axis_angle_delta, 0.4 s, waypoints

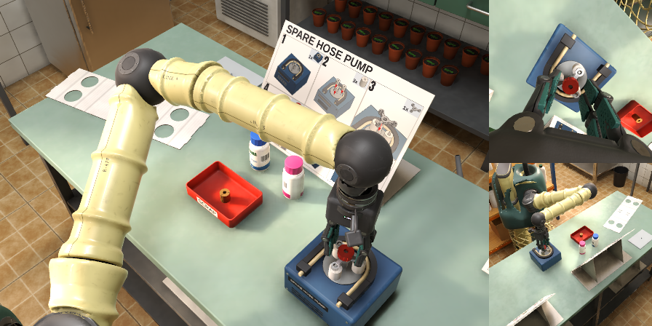R 158 -723 164, 0 0 -100, 59 80 0, 45. Camera -319 -485 956, 67 -9 -74, -19 -98 -5

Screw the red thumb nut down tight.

position: -0.1 0.0 1.7; rotation: -0.01 -0.01 1.00 17.2
